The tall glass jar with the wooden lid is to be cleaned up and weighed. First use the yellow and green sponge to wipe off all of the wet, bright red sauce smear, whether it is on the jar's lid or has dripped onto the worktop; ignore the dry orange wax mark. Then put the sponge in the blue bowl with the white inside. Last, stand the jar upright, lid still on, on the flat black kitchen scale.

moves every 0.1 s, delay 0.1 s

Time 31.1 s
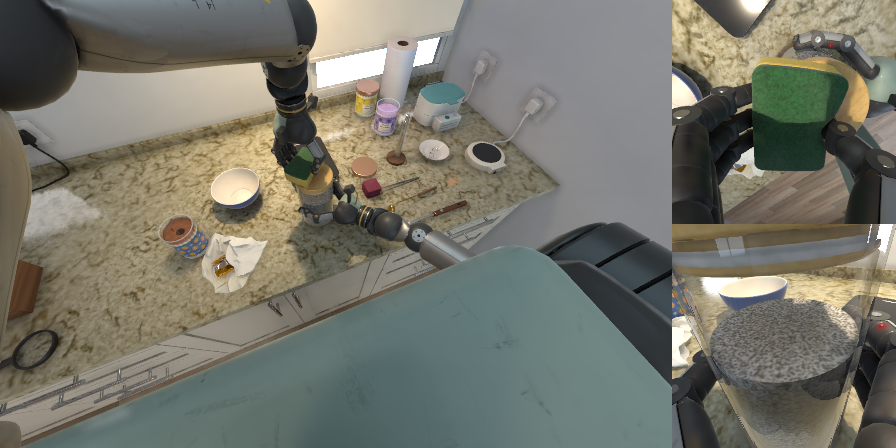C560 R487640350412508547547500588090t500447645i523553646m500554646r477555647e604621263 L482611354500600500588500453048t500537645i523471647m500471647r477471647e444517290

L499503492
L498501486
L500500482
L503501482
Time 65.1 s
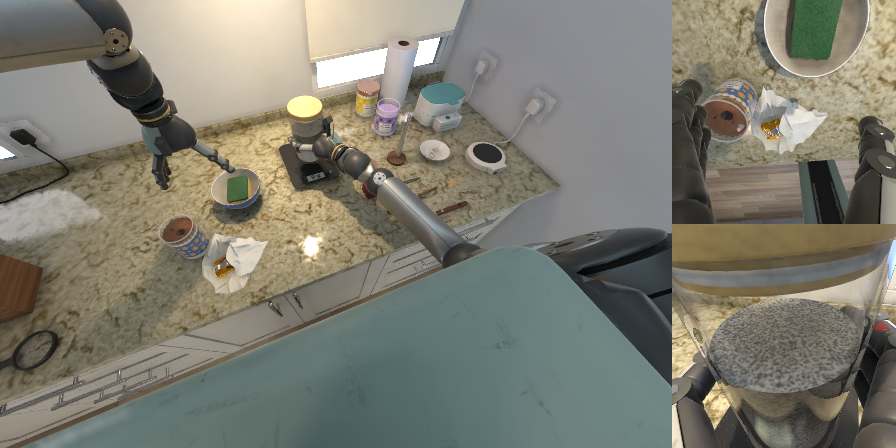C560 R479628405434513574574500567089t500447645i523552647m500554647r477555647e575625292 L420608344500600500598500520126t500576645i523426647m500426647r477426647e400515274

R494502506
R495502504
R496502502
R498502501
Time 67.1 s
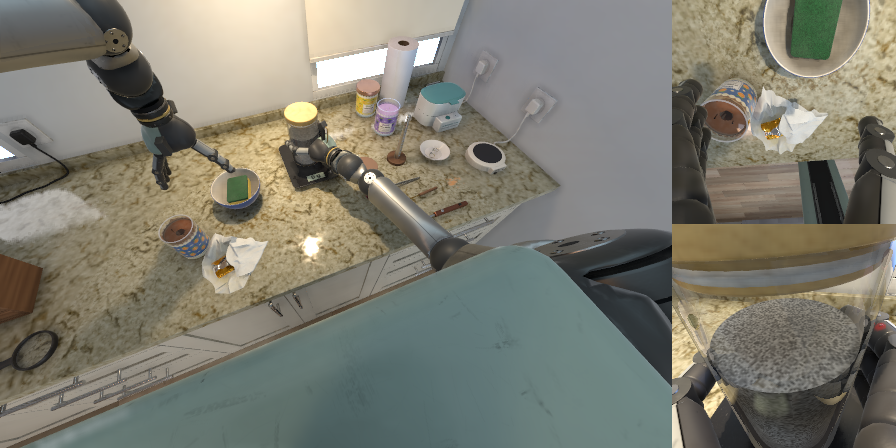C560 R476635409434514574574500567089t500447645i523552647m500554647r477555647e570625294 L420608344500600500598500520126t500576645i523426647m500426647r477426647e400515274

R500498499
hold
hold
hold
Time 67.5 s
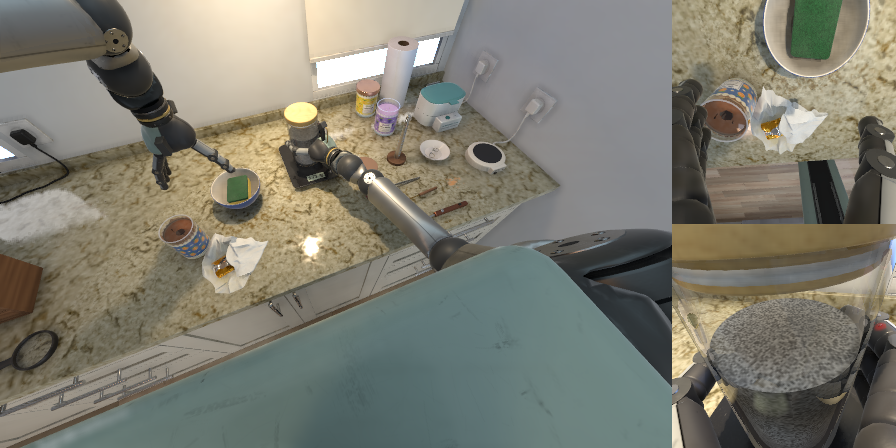C560 R475636409434514574574500567089t500447645i523552647m500554647r477555647e569625294 L420608344500600500598500520126t500576645i523426647m500426647r477426647e400515274

hold
hold
L501499498
hold
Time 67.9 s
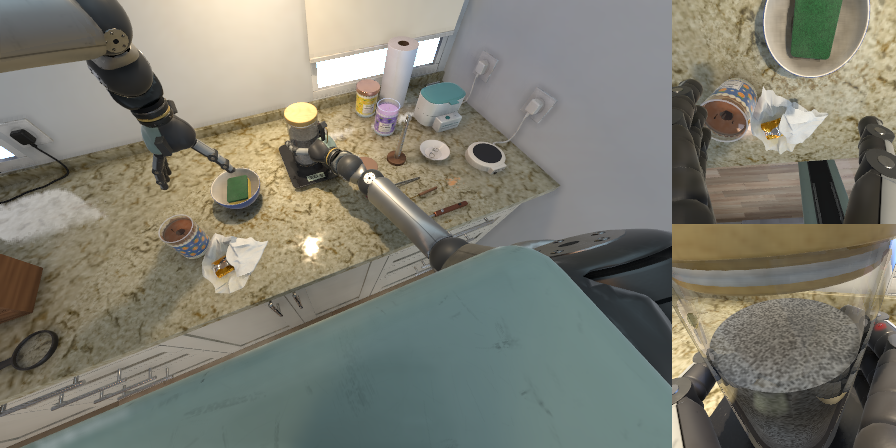C560 R475636409434514574574500567089t500447645i523552647m500554647r477555647e569625294 L420608344500600500598500520126t500576645i523426647m500426647r477426647e400515274

hold
hold
hold
R500498498
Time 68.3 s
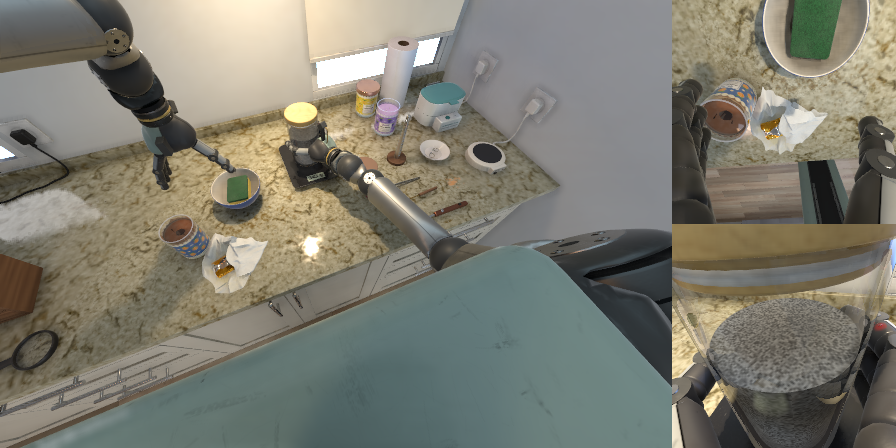C560 R475636409434514574574500567089t500447645i523552647m500554647r477555647e569625294 L420608344500600500598500520126t500576645i523426647m500426647r477426647e400516274

hold
R501501499t500517500i500491501m500490501r500490501
Rt500506500i500497500m500497500r500497500
Rt500499500i500501500m500501500r500501500
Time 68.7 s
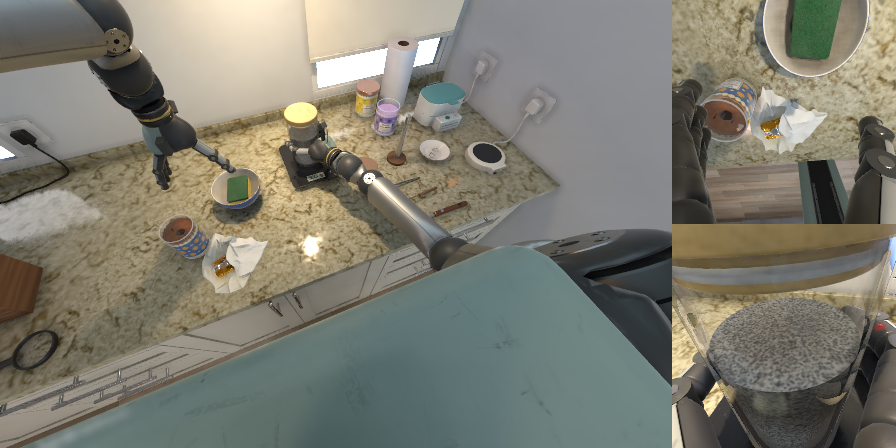C560 R475636410434514574574500567090t500446645i523553647m500554647r477555647e569625295 L420608344500600500598500520126t500576645i523426647m500426647r477426647e400516274

L500500499
Ri500501500m500501500r500501500
Rt500500501i500501500m500501500r500501500
Rt500498500i500503500m500503500r500503500
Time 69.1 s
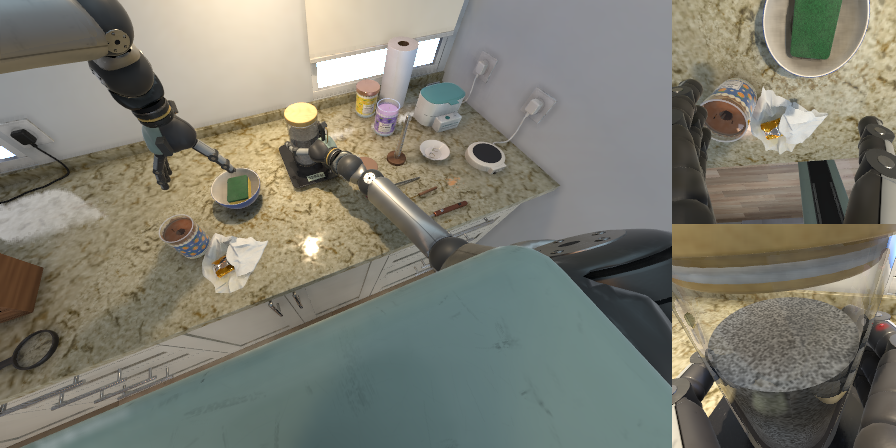C560 R475636410434514574574500567094t500444645i523554647m500555647r477556647e569625295 L420608344500600500598500520126t500576645i523426647m500426647r477426647e400516274

Rt500493500i500507500m500506500r500507500
Rt500490500i500510500m500509500r500510500
R500499498t500487500i500511500m500510500r500509500
Rt500487500i500512500m500507501r500511500
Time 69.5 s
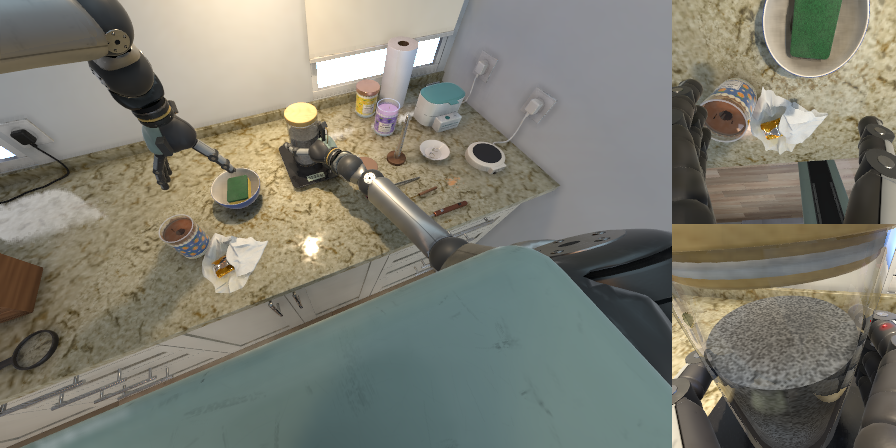C560 R476636410434514574574500567108t500437645i523562647m500562647r477564647e569625295 L420608344500600500598500520126t500576645i523426647m500426647r477426647e400516274

Rt500490500i500507501m500507501r500508500
Ri500506500m500506500
Rt500497500m500505500
Rm500503499
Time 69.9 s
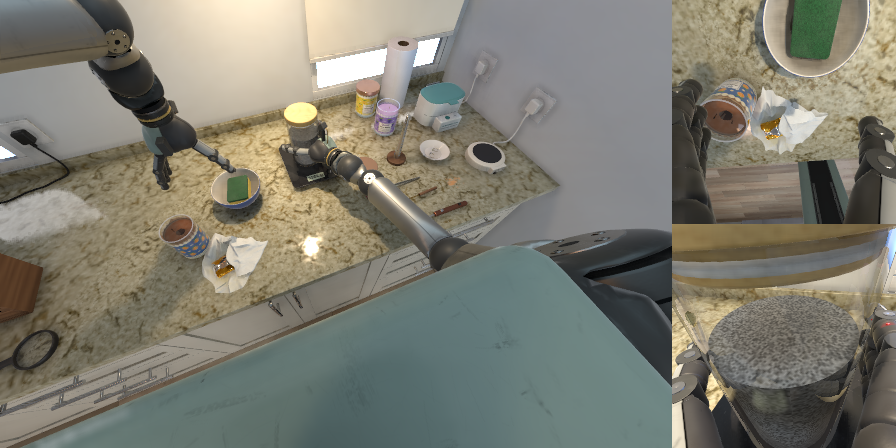C560 R476636410434514574574500567126t500425645i523573647m500573647r477574647e569625294 L420608344500600500598500520126t500576645i523426647m500426647r477426647e400516274

hold
hold
hold
R501498497
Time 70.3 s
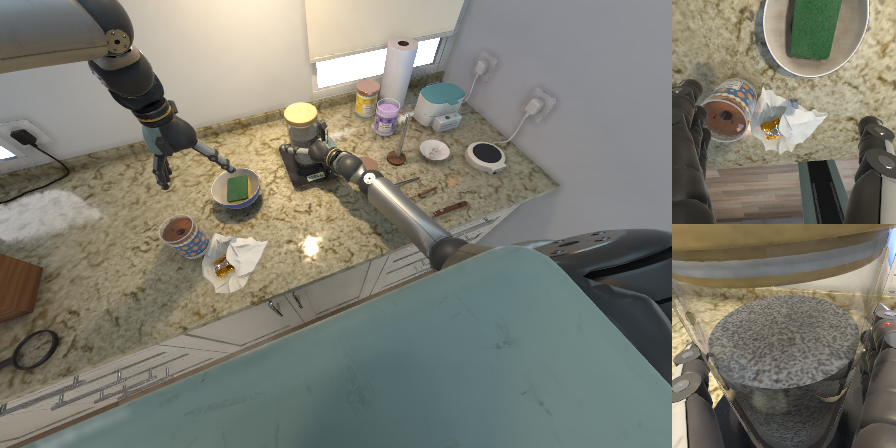C560 R476636409434514574574500567126t500424645i523574647m500574646r477574647e569625294 L420608344500600500598500520126t500576645i523426647m500426647r477426647e400516274

R503498495
R507497492
R510496489
R513496486
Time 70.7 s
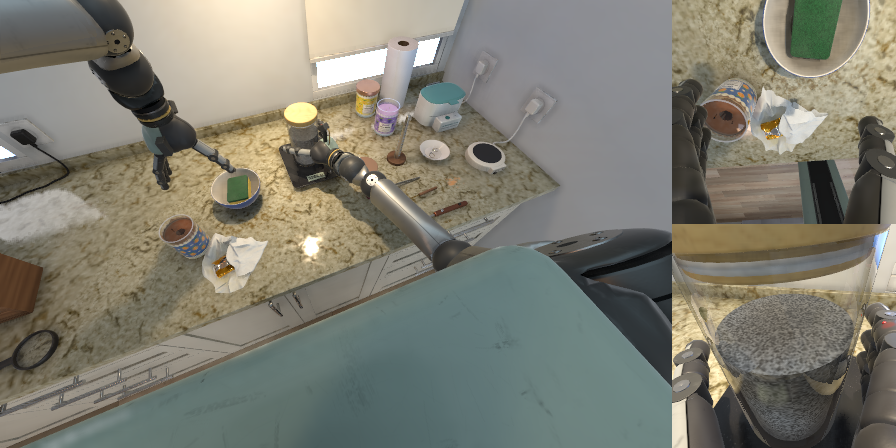C560 R478636407434514574574500567126t500424645i523574647m500574646r477574647e571625293 L420608344500600500598500520126t500576645i523426647m500426647r477426647e400516274

R515495483e518501490
R517495479e521501487
R520495475e523501482
R523494471e526500478
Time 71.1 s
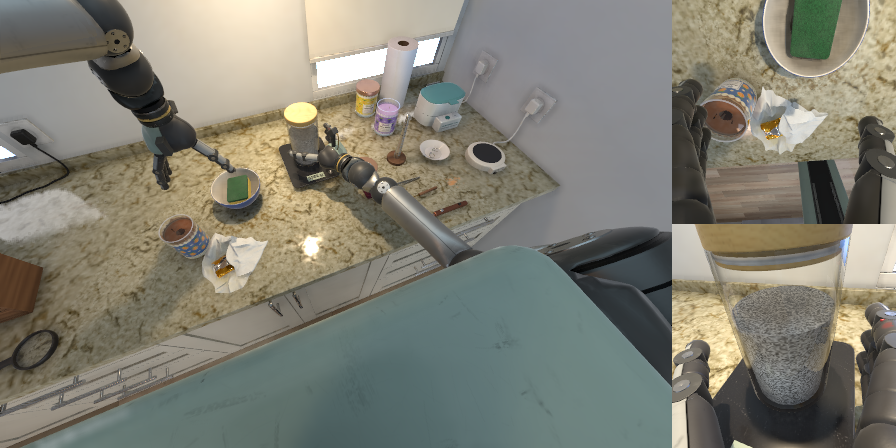C560 R484634400434515574574500567126t500424645i523574647m500574646r477574647e579626288 L420608344500600500598500520126t500576645i523426647m500426647r477426647e400516274

R526492470e529498477
R527491471e529496478
R526491473e528494479
R526490474e528492479
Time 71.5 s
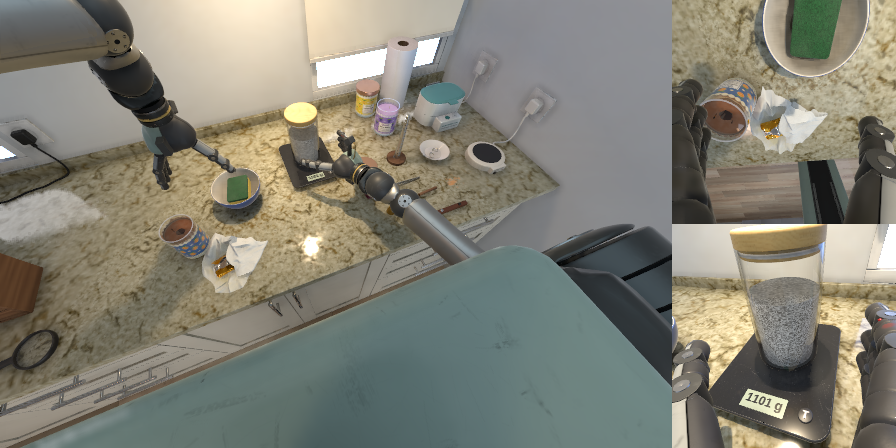C560 R497631386434515574574500567126t500424645i523574647m500574646r477574647e595625275 L420608345500600500598500520126t500576645i523426647m500426647r477426647e400516275

R525489474e527490479
R525487474e527488480
R525485475e527485481
R526484477e527483482
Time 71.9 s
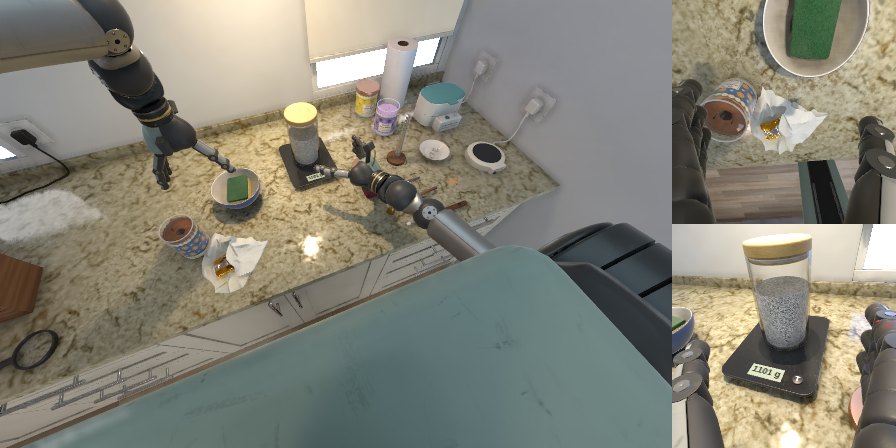C560 R508625375434515574575500567126t500424645i523574647m500574646r477574647e607619265 L420608345500600500598500520126t500576645i523426647m500426647r477426647e400516275

R527483479e527481483
R523483481e523482485
R520483483e520482486
R518485486e517483488
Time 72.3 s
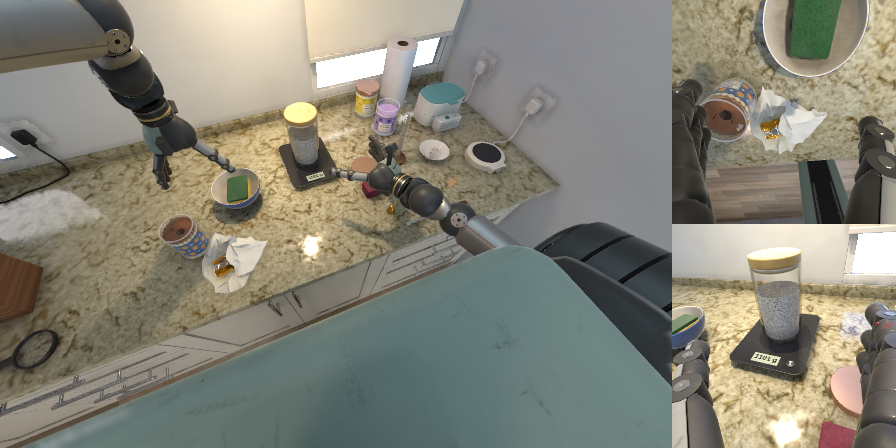C560 R519618367434515574574500567126t500424645i523574647m500574646r477574647e618611258 L420608345500600500598500520126t500576645i523426647m500426647r477426647e400516275

R517487487e515484489
R514489490e512487491
R510490493e509490494
R507493495e505494497
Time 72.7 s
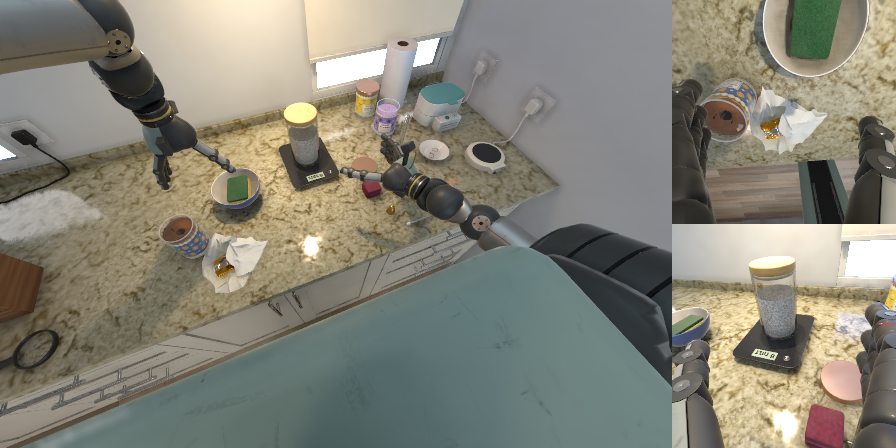C560 R525614364434514574574500567126t500424645i523574647m500574646r477574647e624604253 L420608345500600500598500520126t500576645i523426647m500426647r477426647e400516275

R504496497e503497499
hold
hold
hold
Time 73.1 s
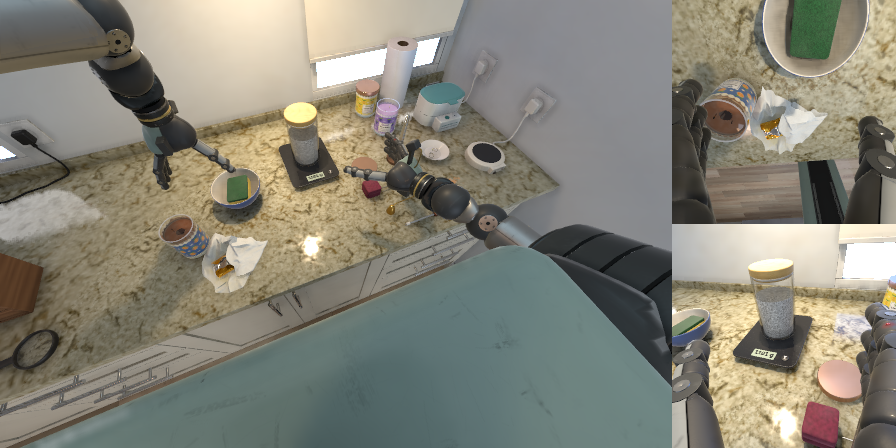C560 R526613363434514574574500567126t500424645i523574647m500574646r477574647e625603253 L420608345500600500598500520126t500576645i523426647m500426647r477426647e400516275

R500499498
hold
hold
hold
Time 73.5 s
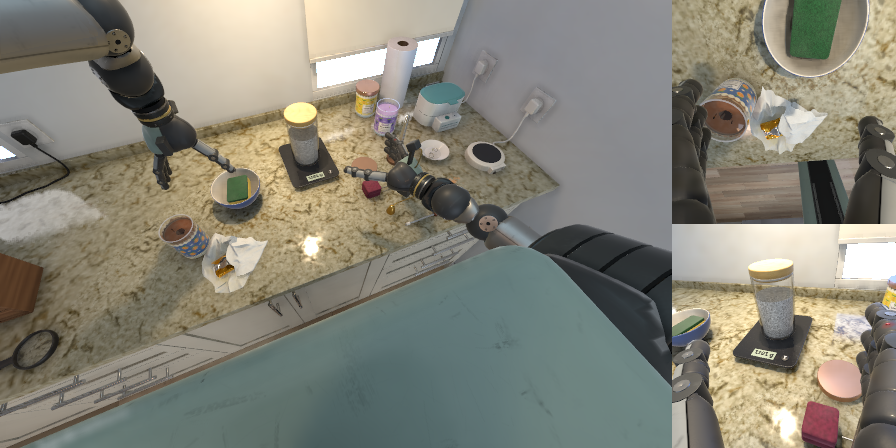C560 R526613363434514574574500567126t500424645i523574647m500574646r477574647e625603252 L420608345500600500598500520126t500576645i523426647m500426647r477426647e400516275

hold
hold
hold
hold
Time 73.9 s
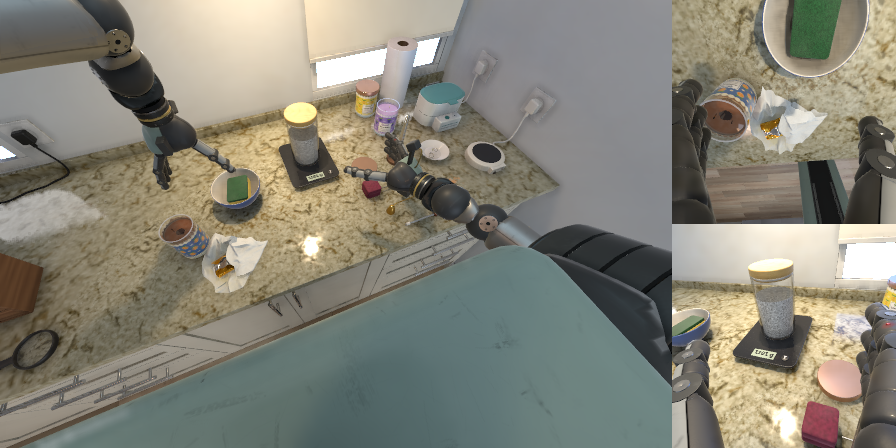C560 R526613363434514574574500567126t500424645i523574647m500574646r477574647e625603252 L420608345500600500598500520126t500576645i523426647m500426647r477426647e400516275

hold
hold
hold
hold
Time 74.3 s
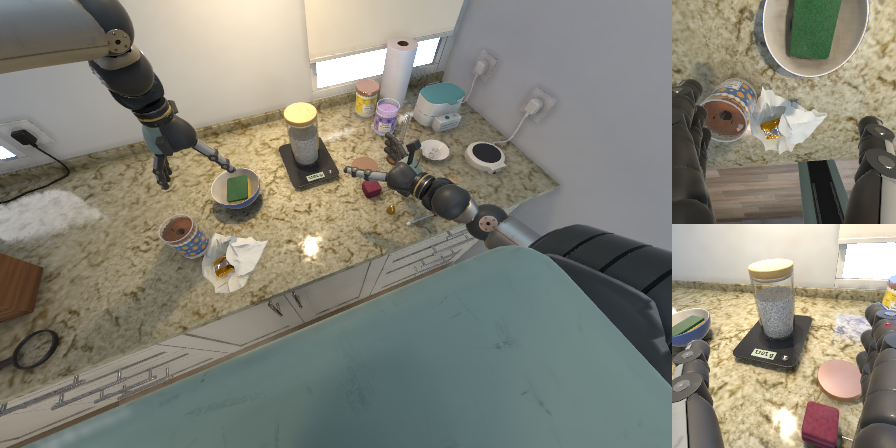C560 R526613363434514574574500567126t500424645i523574647m500574646r477574647e625603252 L420608345500600500598500520126t500576645i523426647m500426647r477426647e400516275

done
